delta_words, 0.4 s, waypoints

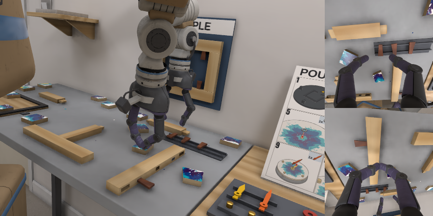R -18 231 507, -3 97 22, -81 -16 56, 0, tips 0 -4 144, 0 6 145. L 58 237 718, 0 100 0, 80 0 -60, 49, tips 0 33 146, 0 -32 147. Base. Camera 1125, 3 28 96, 99 -10 0

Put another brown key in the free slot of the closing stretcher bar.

R right 2 down 1 ccw 1t500528481i500459469 L right 2 down 1 tipaway 0 open 1t500500500i500500500
